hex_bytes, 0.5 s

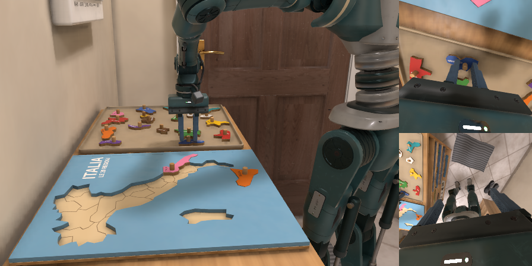R 381 -10 1339, 0 100 0, 81 0 59, 110. L -32 345 993, 0 100 0, -99 0 -11, 27. Base. Camera 375, 0 32 95, 100 0 0

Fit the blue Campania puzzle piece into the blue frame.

8008008008008008000008037FF8117E57FF800FF3800800800
